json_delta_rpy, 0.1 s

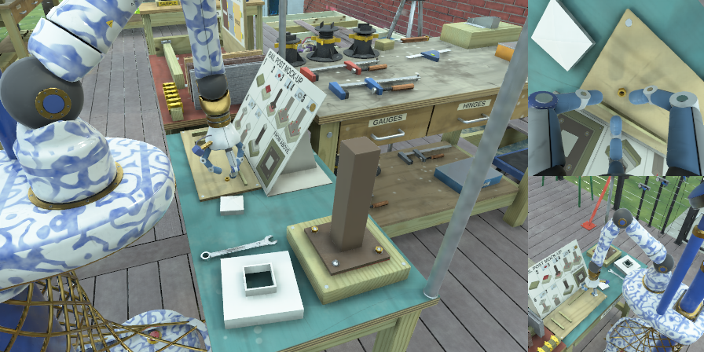R 379 190 797, 8 -6 -99, -10 99 -7, 41, tips 0 -29 134, 24 14 133, -25 14 133. Base. Camera 224 -611 1349, 25 78 -57, 95 -31 -2

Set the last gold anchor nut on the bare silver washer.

{"arm": {"position": {"x": -3.5, "y": 2.4, "z": -1.1}, "rotation": {"roll": 0.5, "pitch": 1.4, "yaw": 1.4}, "grip": 0.23}}
